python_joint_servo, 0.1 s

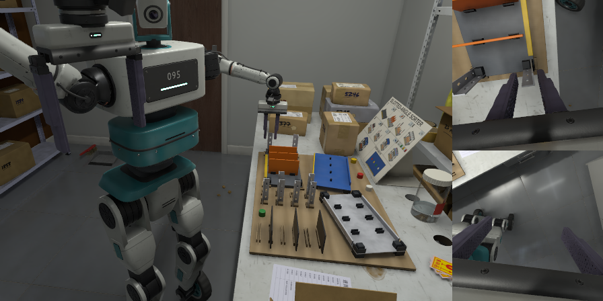R joints -11 130 35 97 -48 101 -152, 371 -347 488, 0 0 -100, 0 -100 0, 128. L joints 101 133 -113 114 77 -79 -74, 133 581 113, 0 0 -100, -84 -54 0, 36. Torso joints 403. Base. Camera 833 -583 684, -58 69 -44, 77 64 1
right.servo_j([-0.191, 2.268, 0.603, 1.701, -0.834, 1.758, -2.652])
right.gripper.move(0.128)
left.servo_j([1.760, 2.324, -1.977, 1.992, 1.341, -1.386, -1.289])
left.gripper.move(0.036)
torso.move(0.403)
base.move(0.000, 0.000, 0.000)

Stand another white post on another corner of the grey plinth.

right.servo_j([-0.191, 2.266, 0.602, 1.703, -0.835, 1.757, -2.652])
left.servo_j([1.771, 2.335, -1.944, 2.004, 1.348, -1.427, -1.293])
